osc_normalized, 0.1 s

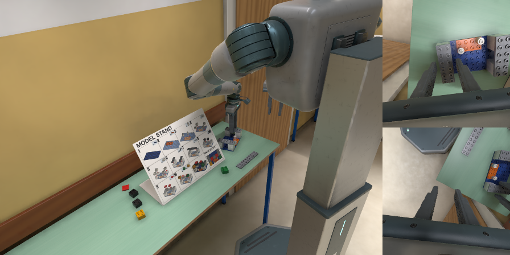R 362 -201 209, 0 0 -100, 83 56 0, 39. L 557 -85 57, 0 0 -100, -56 83 0, 46. Base. Camera -450 701 853, 76 -39 -52, -49 -87 -8

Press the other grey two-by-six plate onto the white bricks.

[0.000, 0.000, 0.000, 0.000, 0.000, 0.000, 0.39, 0.000, 0.000, 0.000, 0.000, 0.000, 0.000, 0.29, 0.000, 0.000, 0.000]
